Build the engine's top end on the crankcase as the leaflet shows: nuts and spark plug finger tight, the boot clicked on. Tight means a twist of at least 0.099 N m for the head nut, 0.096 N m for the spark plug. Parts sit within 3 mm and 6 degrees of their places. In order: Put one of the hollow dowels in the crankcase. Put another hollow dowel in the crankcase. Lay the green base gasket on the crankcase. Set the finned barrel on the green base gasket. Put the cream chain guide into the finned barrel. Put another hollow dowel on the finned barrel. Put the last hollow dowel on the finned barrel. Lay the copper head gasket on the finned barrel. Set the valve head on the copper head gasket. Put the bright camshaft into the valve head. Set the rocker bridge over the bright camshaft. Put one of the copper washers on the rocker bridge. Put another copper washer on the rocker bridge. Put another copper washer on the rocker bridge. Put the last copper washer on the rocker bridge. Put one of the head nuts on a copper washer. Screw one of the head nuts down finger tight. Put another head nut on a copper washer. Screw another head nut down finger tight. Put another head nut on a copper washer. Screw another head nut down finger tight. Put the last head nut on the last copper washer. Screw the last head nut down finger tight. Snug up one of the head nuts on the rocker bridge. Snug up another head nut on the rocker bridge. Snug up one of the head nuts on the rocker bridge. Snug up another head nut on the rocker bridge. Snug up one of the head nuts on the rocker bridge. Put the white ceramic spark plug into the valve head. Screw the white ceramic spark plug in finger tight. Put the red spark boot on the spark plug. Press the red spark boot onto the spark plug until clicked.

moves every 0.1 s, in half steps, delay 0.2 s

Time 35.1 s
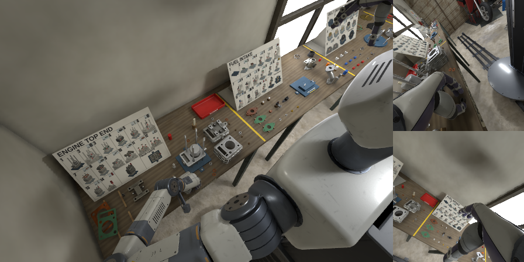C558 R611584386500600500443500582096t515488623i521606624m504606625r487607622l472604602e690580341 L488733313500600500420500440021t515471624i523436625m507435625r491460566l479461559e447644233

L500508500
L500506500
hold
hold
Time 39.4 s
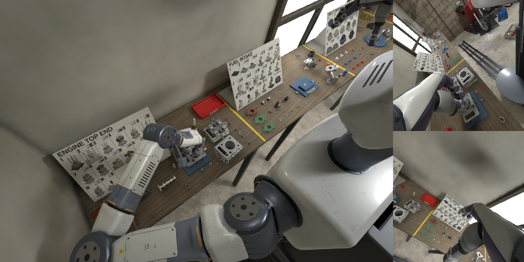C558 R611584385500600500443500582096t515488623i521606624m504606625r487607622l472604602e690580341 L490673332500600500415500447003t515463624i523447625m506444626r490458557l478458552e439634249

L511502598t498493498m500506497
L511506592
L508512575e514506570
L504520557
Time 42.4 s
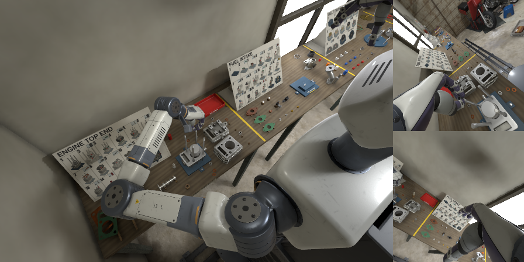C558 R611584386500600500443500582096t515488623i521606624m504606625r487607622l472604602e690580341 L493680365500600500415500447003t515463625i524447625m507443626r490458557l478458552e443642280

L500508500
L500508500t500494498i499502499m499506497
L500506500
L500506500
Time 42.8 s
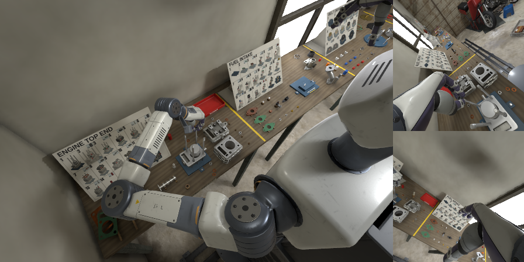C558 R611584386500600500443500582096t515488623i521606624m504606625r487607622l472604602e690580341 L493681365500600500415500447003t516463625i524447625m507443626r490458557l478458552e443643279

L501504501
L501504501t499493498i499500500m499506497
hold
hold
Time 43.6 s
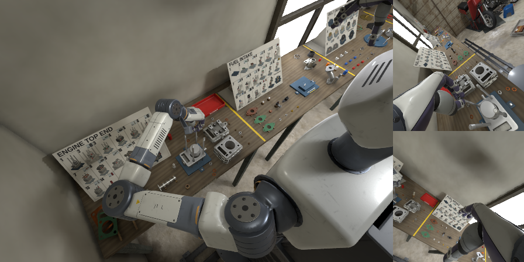C558 R611584386500600500443500582096t515488623i521606624m504606625r487607622l472604602e690580341 L493682365500600500415500447003t516463624i523447625m506444625r490458557l478458552e444643279

L500530500
L501532499
L501528499
L501524499
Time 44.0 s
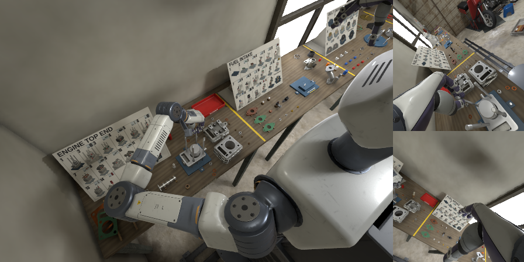C558 R611584386500600500443500582096t515488623i521606624m504606625r487607622l472604602e690580341 L493686365500600500415500447003t515463625i523447625m505444625r490458557l478458552e444645279

L500518500t497493497
hold
hold
hold
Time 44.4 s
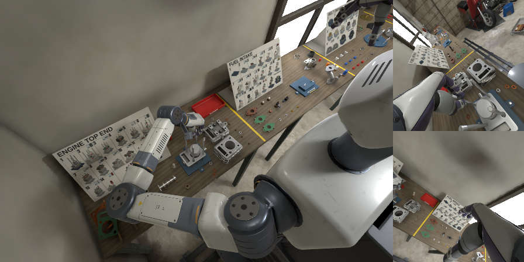C558 R611584386500600500443500582096t515488623i521606624m504606625r487607622l472604602e690580341 L494692365500600500415500447003t515463624i523447625m505444625r490458557l478458552e445647278

Lt499495499m500504499
Lt500498500m500501500
Lt500501500i500499500m500499500
Lt500503499i500496500m500497499
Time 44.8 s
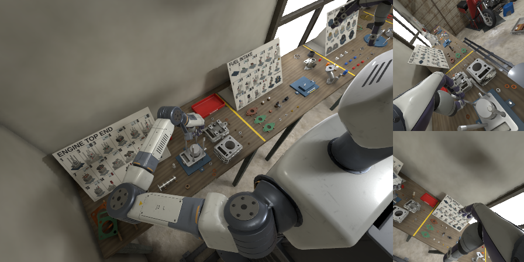C558 R611584386500600500443500582096t515488623i521606624m504606625r487607622l472604602e690580341 L494692365500600500415500447003t514464624i523448625m505444625r490458557l478458552e445648278

Lt500505499i500494500m500495499
Lt501511500i500486501m500489500r500501504l500501502
Lt501507500i500488500m500492500l501503503
Lm501496500l500501503
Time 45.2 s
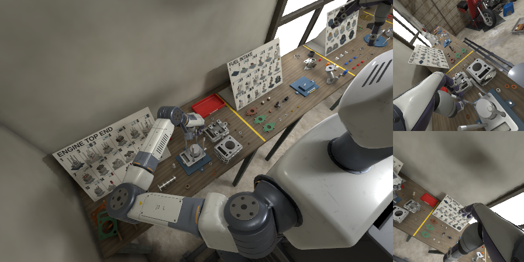C558 R611584386500600500443500582096t515488623i521606624m504606625r487607622l472604602e690580341 L494692365500600500415500447009t514467624i523444625m506440625r490458557l478458552e445648278

Li501498500r500502504l500500502
Ll500500502
Lr500501503
Lt500500501r500500502l500500502
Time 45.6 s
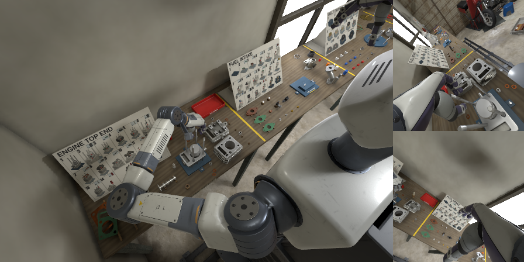C558 R611584386500600500443500582096t515488623i521606624m504606625r487607622l472604602e690580341 L494692365500600500415500447026t515473624i523433625m506433625r490459561l478460555e445648278

hold
Lr500499501l500500502
Lr500499501l501501502
hold
L500494500
L501480501
L500462503
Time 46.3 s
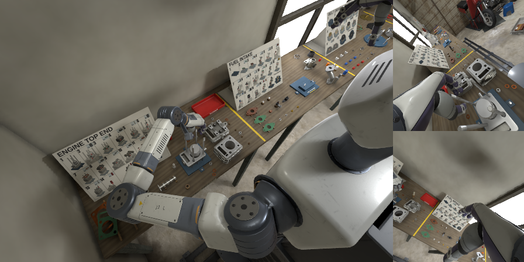C558 R611584386500600500443500582096t515488623i521606624m504606625r487607622l472604602e690580341 L494692365500600500415500447026t515474625i524433625m507433625r490460566l479461559e445648278

L499448501
L497434500
L497420500e487462510
L481420485500492500500
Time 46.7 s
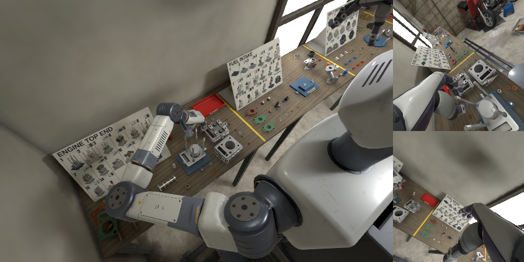C558 R611584386500600500443500582096t515488623i521606624m504606625r487607622l472604602e690580341 L494686366500600500415500447026t515474625i524433625m507433625r490460566l479461560e444645279

L454434461500480500500
L429458438500468500500
L417478425500462500500
L415494423499460499500
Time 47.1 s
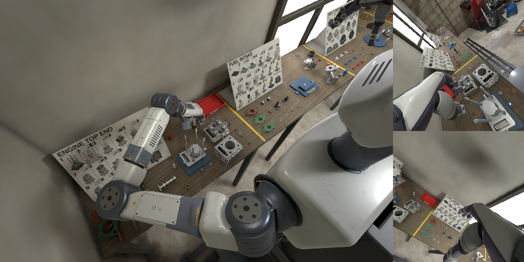C558 R611584386500600500443500582096t515488623i521606624m504606625r487607622l472604602e690580341 L490672363500600500418500442026t515474625i524433625m507433625r490460566l479461560e441639276

L418502426499458499500
L428508433500458500500
L438510441499458501500
L446512447500458500500
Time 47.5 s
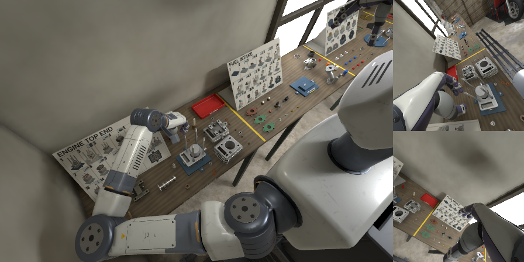C558 R611584385500600500443500582096t515488623i521606624m504606625r487607622l472604602e690580341 L474669349500600500436500423026t515474625i524433625m507433625r490460566l479461560e438633253

L449516449500458500500
L450518451500458500500
L453514454500458500500
L454512455500458500500
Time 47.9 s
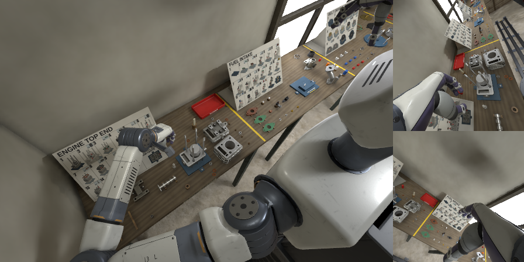C558 R611584386500600500443500582096t515488623i521606624m504606625r487607622l472604602e690580341 L464671339500600500457500410026t515474625i524433625m507433625r490460566l479461560e441627236

L457514458499458501500
L458518457499458501500
L460520458500458500500
L460520458500458500500
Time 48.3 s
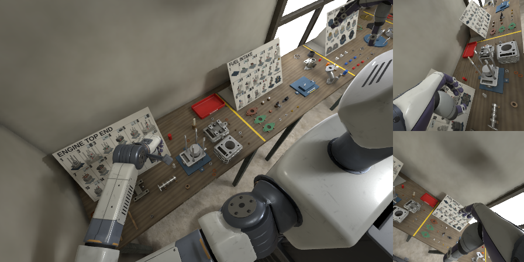C558 R611584386500600500443500582096t515488623i521606624m504606625r487607622l472604602e690580341 L455674330500600500483500401026t515474625i524433625m507433625r490460566l479461560e444620224

L458518460500458500500
L457518458500458500500
L458520460500458500500
L458520460500458500500
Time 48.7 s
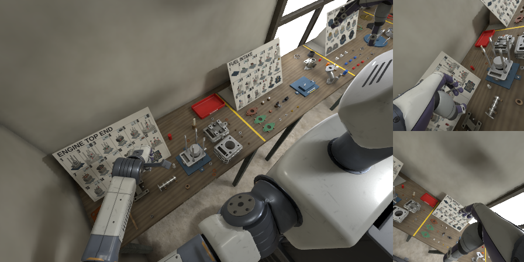C558 R611584386500600500443500582096t515488623i521606624m504606625r487607622l472604602e690580341 L446678321500600500515500401026t515474625i524433625m507433625r490460566l479461560e448614216

L458520462500458500500
L457522458499456501500
L458522460499456501500
L458520460499458501500
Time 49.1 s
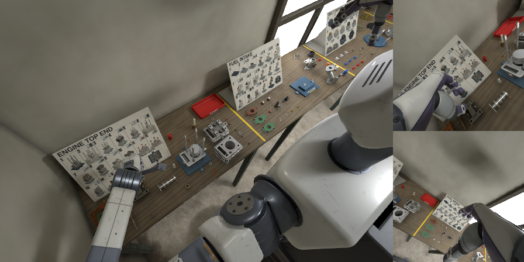C558 R611584386500600500443500582096t515488623i521606624m504606625r487607622l472604602e690580341 L439681314500600500538500408026t515474625i524433625m507433625r490460566l479461560e451609212

L458520460500458500500
L458520460500458500500
L460520458500458500500
L460522461500458500500
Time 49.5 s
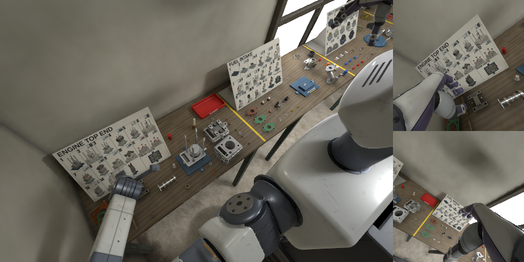C558 R611584386500600500443500582096t515488623i521606624m504606625r487607622l472604602e690580341 L430686306500600500565500424026t515474625i524433625m507433625r490460566l479461560e452606210

L460524461499458501500
L461526462499458501500
L463528461500458500500
L461534460500458500500
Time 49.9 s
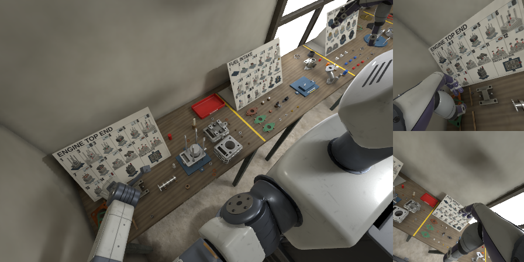C558 R611584386500600500443500582096t515488623i521606624m504606625r487607622l472604602e690580341 L424689299500600500582500442026t515474625i524433625m507433625r490460566l479461560e453606209

L463538458500458500500
L467544457499456501500
L470548457499458501500
L471554461500458500500
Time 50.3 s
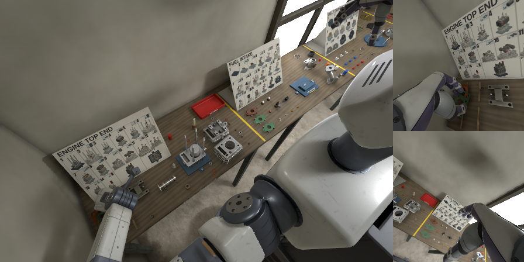C558 R611584386500600500443500582096t515488623i521606624m504606625r487607622l472604602e690580341 L416695291500600500594500467026t515474625i524433625m507433625r490460566l479461560e452608210

L471562464500458500500
L474564467500460500500
L477564470499464501500
L478560471499468501500
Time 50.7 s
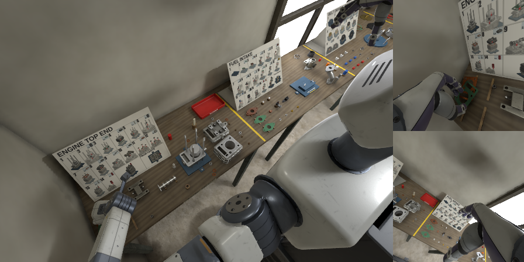C558 R611584386500600500443500582096t515488623i521606624m504606625r487607622l472604602e690580341 L410706282500600500600500498026t515474625i524433625m507433625r490460566l479461560e450612213

L484552474500472500500
L488538479500478500500
L492528483500484500500
L495520489499490501500
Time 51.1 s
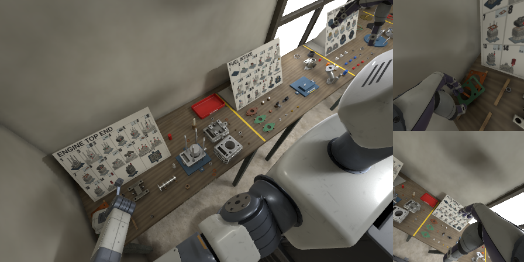C558 R611584386500600500443500582096t515488623i521606624m504606625r487607622l472604602e690580341 L405718277500600500598500520026t515474625i524433625m507433625r490460566l479461560e447619217

L496514493500494500500
L497508497500496500500
hold
hold
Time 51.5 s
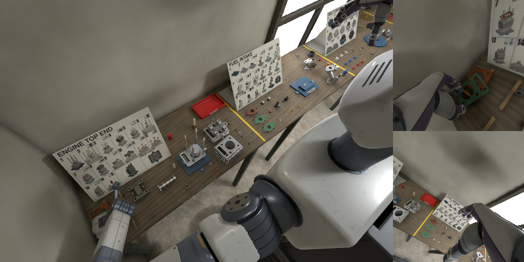C558 R611584386500600500443500582096t515488623i521606624m504606625r487607622l472604602e690580341 L404722274500600500596500528026t515474625i524433625m507433625r490460566l479461560e447622219

hold
Lt500501500i499498500
Lt500509501i499488502m499507496
Lt500523502i497475502m498519478
Lt500530500i496468499m499521463
Lt500529497i493475496m502512460
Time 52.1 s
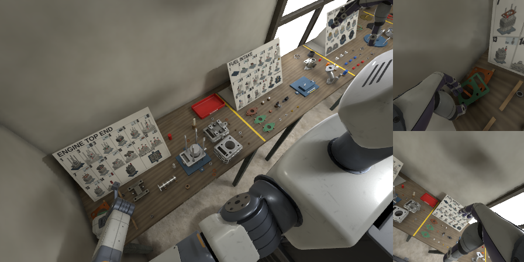C558 R611584386500600500443500582096t515488623i521606624m504606625r487607622l472604602e690580341 L404723274500600500596500529029t515476625i523429626m506435624r490460566l479461560e447622219

Li494486496m502503475
Lm500502490
Lm500502495
Lm500501496
